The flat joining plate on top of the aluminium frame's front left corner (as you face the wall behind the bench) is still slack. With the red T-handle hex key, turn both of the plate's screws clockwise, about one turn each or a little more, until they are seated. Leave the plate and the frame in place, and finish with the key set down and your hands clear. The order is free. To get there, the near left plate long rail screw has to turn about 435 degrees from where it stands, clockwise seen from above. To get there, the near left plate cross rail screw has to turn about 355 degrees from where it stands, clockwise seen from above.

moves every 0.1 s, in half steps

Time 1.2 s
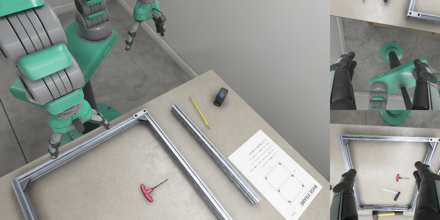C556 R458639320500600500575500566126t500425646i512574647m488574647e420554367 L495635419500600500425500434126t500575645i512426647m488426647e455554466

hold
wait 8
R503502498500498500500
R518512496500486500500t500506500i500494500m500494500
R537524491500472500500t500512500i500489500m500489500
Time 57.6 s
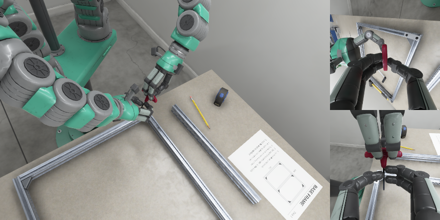C556 R498657360553564556573500431001t500489630i512508631m488507630e415575346 L504646365456575450558566548004t500511645i512489645m488491647e495592449

Rt500504499
Rt500501498i500497498m500499499
Rt500501497i500495497
Rt500502498i500493497m500498498
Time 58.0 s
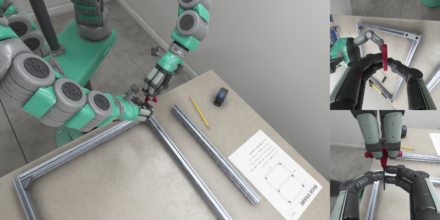C556 R498657360553564556573500431000t500490628i512508631m488505630e415575346 L504646365456575450558566548004t500511645i512489645m488491647e495592449

hold
Rt500503499m500498499
Rt500504499m500497499
Rt500504498
Rt500505498i500493496m500496498
Rt500505497
Rt500506497i500492495m500495497 Lt500477488i500521490m500517491
Lt500492497i500507498m500506498
Lt500501500i500499500m500499500
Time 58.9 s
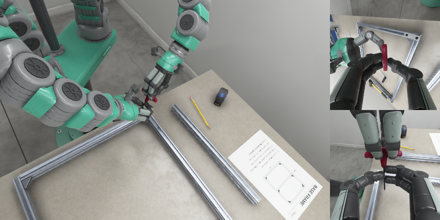C556 R498657360553564556573500431000t500491629i512507632m488505630e415575346 L504646365456575450558566548005t500512645i512488646m488490647e495592449

Lt500501500m500499500
Rt500506496i500491494m500494496 Lt500502500i500499500m500499500
Lt500502500i500498500m500498500
Lt500506500i500494500m500493500
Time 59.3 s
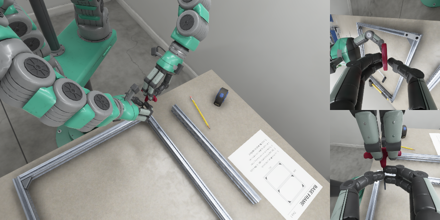C556 R498657360552564556573500431000t500491629i512506631m488505630e415575346 L504646365456575450558566548011t500515645i512486646m488488647e495592449

Rt500505497i500493495 Lt500512500i500487500m500486500
Rt500504498i500494496m500495497 Lt500516500i500484500m500483499
Lt500512500i500488500
Li500494501
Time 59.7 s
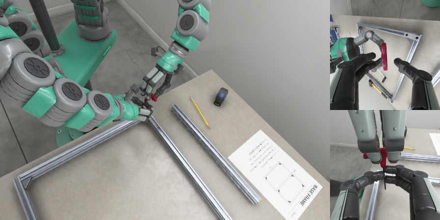C556 R498657360553564556573500432000t500491629i512506631m488505630e415575346 L504646365456575450558566548041t500530645i512471646m488472646e495592449

Li500498500m500497500
hold
L503492505
L509482511
L516472518501500502500e511482510
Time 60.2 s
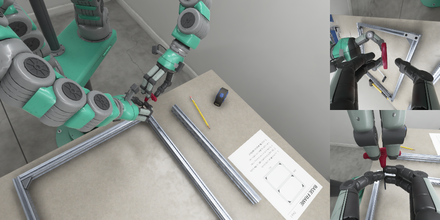C556 R498657360553564556573500432000t500491629i512506631m488505630e415575346 L505644366456575450558566548044t500531645i512470646m488470646e495591449

L521466522
L521466522e512482512
R500500500 L516472518e510482513
L509486511
